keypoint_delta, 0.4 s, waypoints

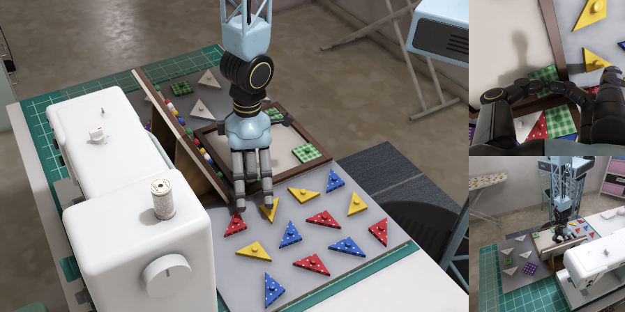R 18 814 796, 1 100 -8, 13 -8 -99, 6, tips 0 -18 157, 30 111 168, 0 12 159, -30 111 168. Camera 863, -1 69 72, 100 2 0

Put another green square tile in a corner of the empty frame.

R500491499501500493499501506t500503500i500505496m500495498r500505496
